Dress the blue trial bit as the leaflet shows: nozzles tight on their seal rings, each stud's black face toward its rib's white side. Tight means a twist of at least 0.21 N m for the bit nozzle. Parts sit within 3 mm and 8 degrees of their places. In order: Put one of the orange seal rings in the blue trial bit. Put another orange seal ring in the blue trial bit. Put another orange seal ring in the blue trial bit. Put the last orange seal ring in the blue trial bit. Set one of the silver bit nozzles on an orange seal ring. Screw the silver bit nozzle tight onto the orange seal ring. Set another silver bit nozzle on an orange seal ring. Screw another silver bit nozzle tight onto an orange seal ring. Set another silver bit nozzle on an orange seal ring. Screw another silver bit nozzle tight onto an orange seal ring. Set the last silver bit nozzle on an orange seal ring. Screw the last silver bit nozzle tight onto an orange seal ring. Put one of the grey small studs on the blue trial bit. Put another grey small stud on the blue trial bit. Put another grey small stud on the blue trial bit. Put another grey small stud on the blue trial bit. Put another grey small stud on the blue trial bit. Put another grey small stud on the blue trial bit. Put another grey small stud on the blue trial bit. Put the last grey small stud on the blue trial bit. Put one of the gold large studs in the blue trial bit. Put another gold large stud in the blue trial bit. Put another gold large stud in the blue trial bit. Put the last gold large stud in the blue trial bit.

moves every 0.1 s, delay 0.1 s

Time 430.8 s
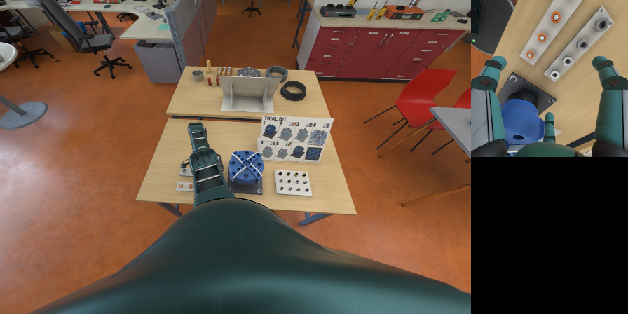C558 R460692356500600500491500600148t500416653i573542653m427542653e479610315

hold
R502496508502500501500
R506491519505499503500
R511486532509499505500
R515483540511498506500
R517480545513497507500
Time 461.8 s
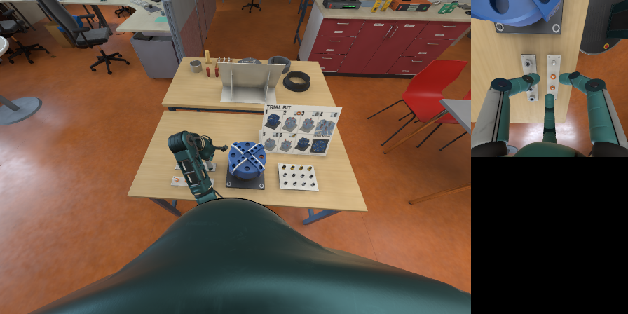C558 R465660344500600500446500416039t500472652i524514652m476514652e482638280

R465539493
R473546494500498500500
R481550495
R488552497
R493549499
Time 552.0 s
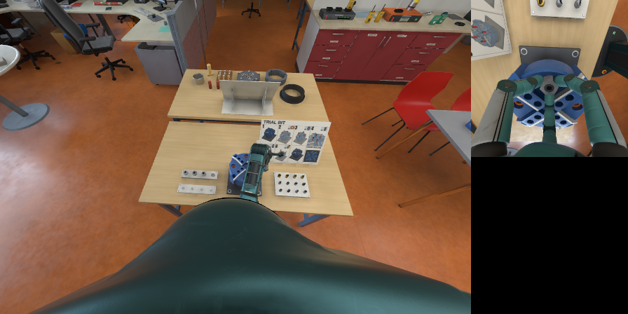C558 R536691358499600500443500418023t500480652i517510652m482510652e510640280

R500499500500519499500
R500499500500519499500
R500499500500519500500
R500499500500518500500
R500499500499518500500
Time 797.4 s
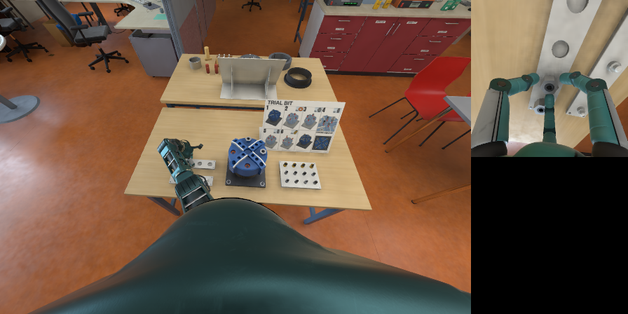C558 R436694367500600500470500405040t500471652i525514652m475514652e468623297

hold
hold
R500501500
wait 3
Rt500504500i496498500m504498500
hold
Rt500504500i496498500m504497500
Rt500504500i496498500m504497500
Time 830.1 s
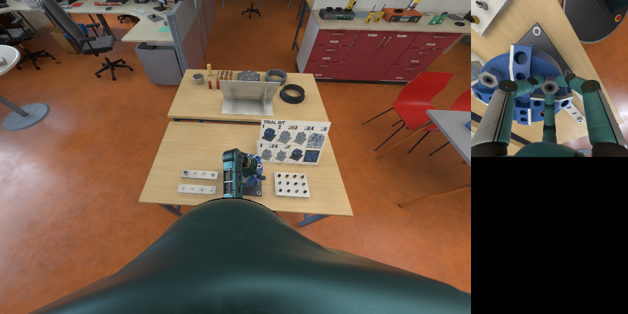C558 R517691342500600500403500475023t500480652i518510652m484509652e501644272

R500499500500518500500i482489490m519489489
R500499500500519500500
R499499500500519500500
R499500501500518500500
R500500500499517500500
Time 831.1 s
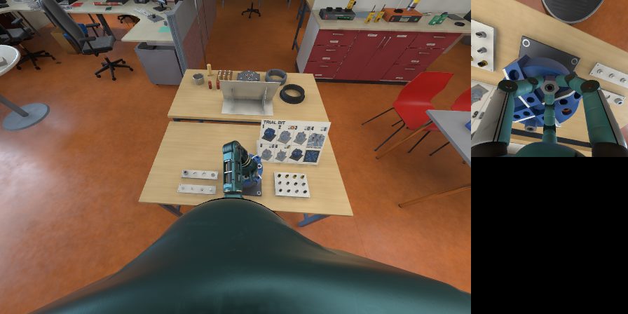C558 R517691342500600500403500525022t500480652i518510652m484509652e501641280

hold
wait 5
R500498500t500508497i491494496m509494496
R500496500500499500500t500499500i499500500m501500500
R500495500500496500500i501500500m499500500
R500494500501491500500t500499499i501501499m499501499
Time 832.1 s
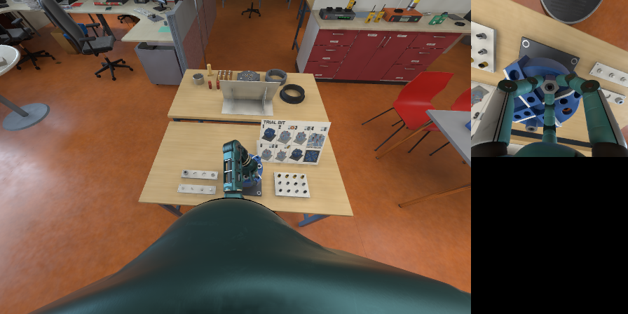C558 R517690342500600500403500524026t500478653i519511653m483510653e501641280

R500495500500486500500t500499499i501501499m499501499
R500497500500483500500t500498500i502501500m498501500
R499499499500482500500t500494500i505503500m494503500
R499501499500482500500t500495500
R500501500500481500500i502501500
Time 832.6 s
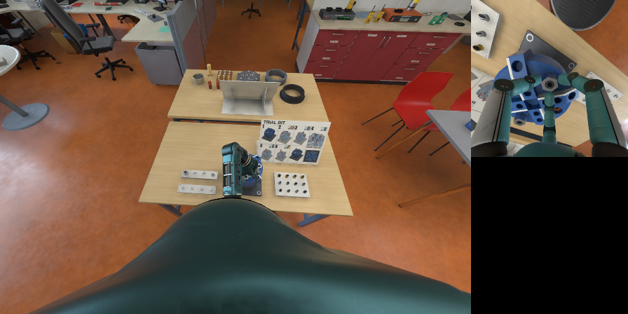C558 R517689342500600500400500496037t500473652i524514652m478513652e501642276

R500500500500481500500
R500499500501482500500
R500500499501482500500
R500500499500482500500
R500500500500482500500
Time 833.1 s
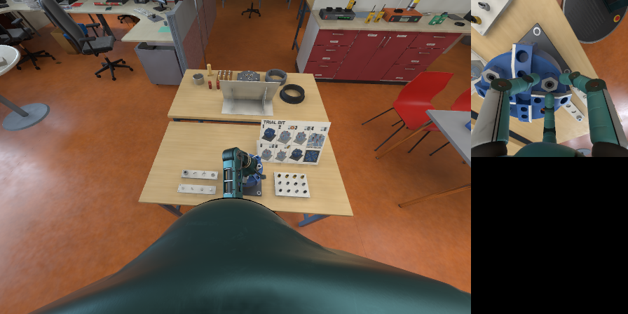C558 R517689342500600500407500463039t500472652i524514652m476514652e501644270

R500500500500481500500
R500500500500481500500
R500501500500482500500
R500501500501482500500
R501500500501482500500
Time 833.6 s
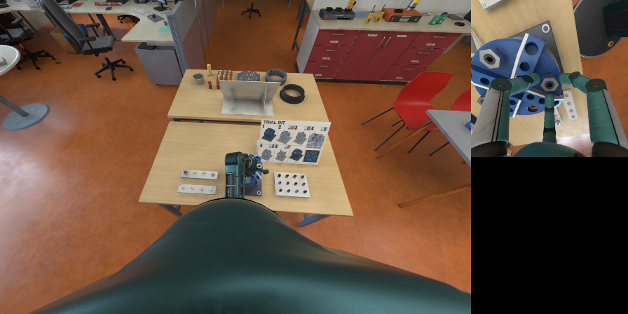C558 R516689342500600499422500438039t500472652i524514652m476514652e502645267

R501500500500482500500
R500501500500482500500
R499502500500483500500
R499503499500488500500
R499503500500492501500
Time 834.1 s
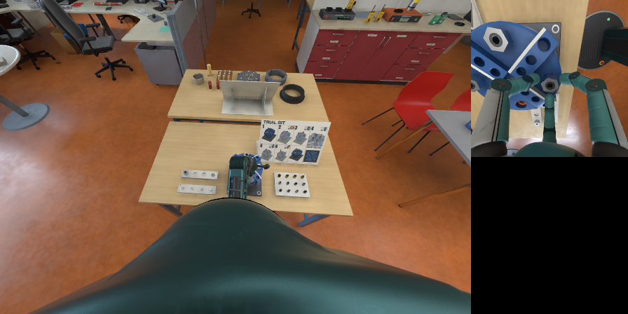C558 R516690342500600500446500416039t500472652i524514652m476514652e502646262

R500503500500495501500
hold
R500501500500499500500
hold
hold
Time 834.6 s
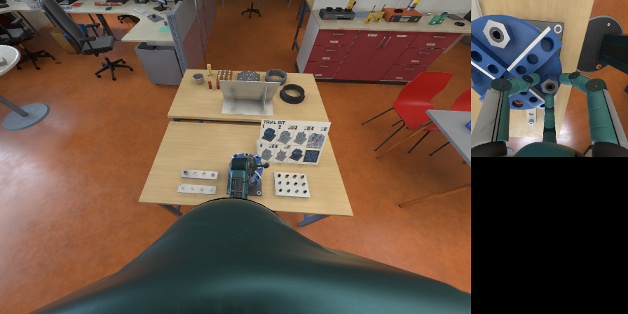C558 R516691342500600500450500413039t500472652i524514652m476514652e502646262

hold
Rt500504500i496498500m504498500
hold
Rt500504500i496498500m504498500
Rt500504500i496498500m504497500
Rt500504500i501500500m504498500
Rt500499500m504497500
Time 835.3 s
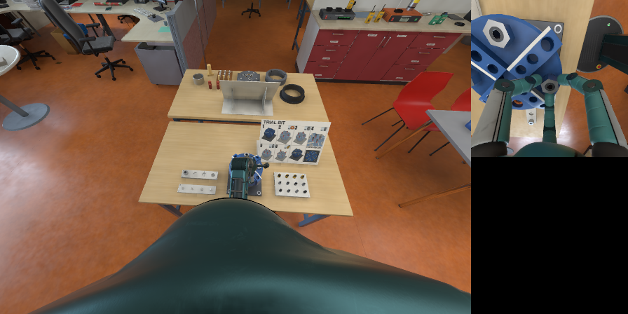C558 R516691342500600500450500413030t500477652i520512652m481511652e502646262

R500500501500502500500t500502499i496498499m503498499
R501500500500506500500t500508497i489493496m510495495
R501500500500511499500t500510496i488493495m510494494
R501500500500515499500t500510496i487493494m512493493
R501500500500518500500i487493494m513492493
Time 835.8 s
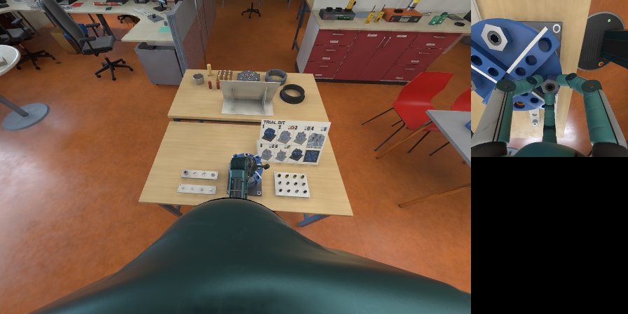C558 R517691342500600500443500418025t500479652i519511652m483510652e502646262

R501500500500520500500
R501500500500520500500
R501500501500520500500
R501500501500520500500
R500500500500520500500t500510496i487492494m514492493
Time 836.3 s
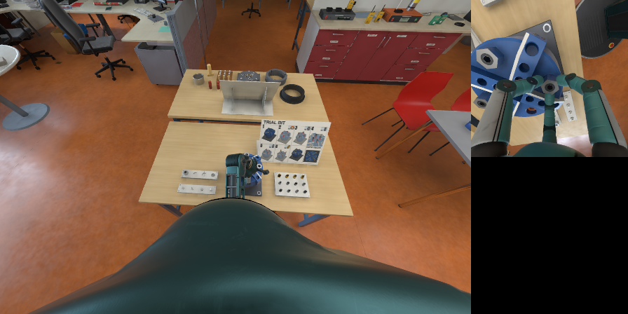C558 R517691342500600500417500444024t500480652i519511652m483510652e502645267

R500500500500520500500t500511495i485491492m515490491
R500500501500519500500t500513494i483490491m517489490
R500500501500519500500t500509496i488493494m512492493
R500500501500519500500
R500500501499520500500t500510496i486492493m514491492
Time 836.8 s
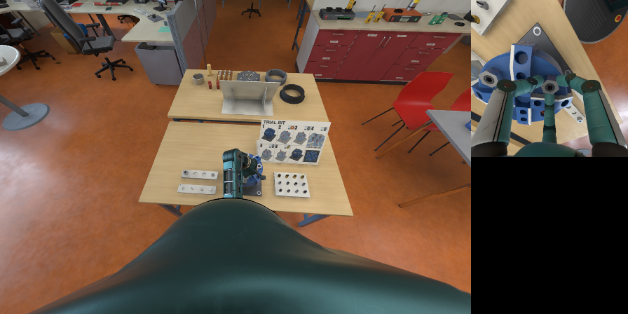C558 R517691342500600501403500476024t500480651i518511652m483510652e501643273

R499499500499520500500t500512495i484491492m516490491
R499500500500520500500t500510496i486492493m514491493
R499500500500519500500t500509496i488493494m512492493
R499500500500518500500i487493493m513491493
R499500501500515500500t500511495i485491492m515490492
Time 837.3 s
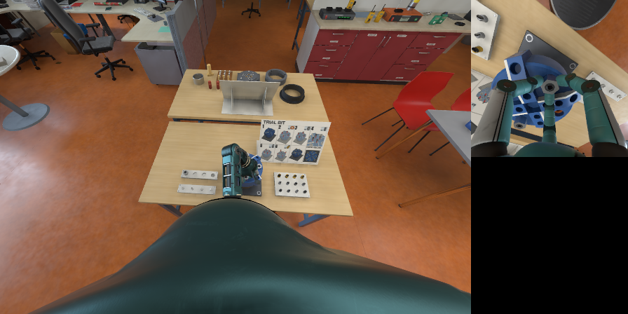C558 R517691342500600500401500510024t500479652i518511652m483510652e500641278

R499500501500511500500t500513494i483490491m516489490
R500500501500507501500m517489490
R500500501500504501500m517489490
Rt500513494m517489490
R499500501500501500500m516489490
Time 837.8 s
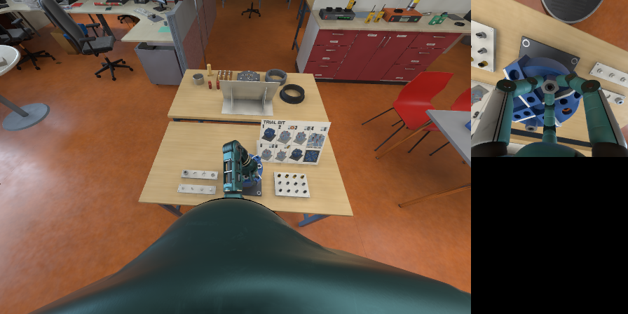C558 R517691342500600500403500526023t500480652i518510652m484509652e501641281

Rm516489490
Rm516489490
R499499501t500507497i491495496m508494496
R499497501t500499500i499500500m500500501
R499496501500497500500i501500500m499500500
